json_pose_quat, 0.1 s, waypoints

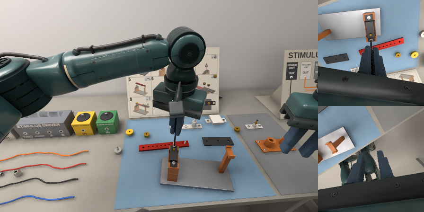R 278 -318 1040, -1 0 -100, -36 -93 1, 26. L 380 -80 1017, 0 0 -100, 50 87 0, 3. Base. Head -6 37. Camera 116 -9 1300, 79 -8 -61, -10 -100 0
{"right": {"position": [0.278, -0.318, 1.040], "rotation": [0.002, 0.983, -0.185, -0.002], "gripper": 0.026}, "left": {"position": [0.380, -0.080, 1.017], "rotation": [0.002, -0.259, -0.966, 0.000], "gripper": 0.003}, "base": [0.000, 0.000, 0.000], "head": [-0.100, 0.650]}

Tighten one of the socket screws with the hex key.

{"right": {"position": [0.279, -0.317, 1.041], "rotation": [0.001, 0.982, -0.189, -0.004]}, "left": {"rotation": [0.002, -0.022, -1.000, 0.001], "gripper": 0.000}, "head": [-0.113, 0.650]}
